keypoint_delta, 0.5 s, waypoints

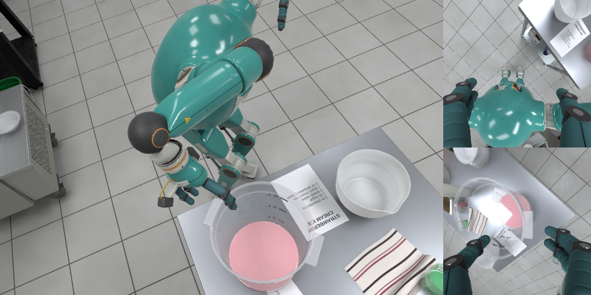R -108 677 304, 31 94 -13, -86 33 38, 90, tips 0 -54 146, 12 53 146, -12 53 146. L 110 572 797, 0 100 0, -38 0 -93, 126, tips 0 75 145, 12 -74 147, -12 -74 147. Camera 990, -10 84 54, 99 12 0

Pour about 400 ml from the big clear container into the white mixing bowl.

R501572501479509508521493490t500512499i500486500m500486500 L500500500
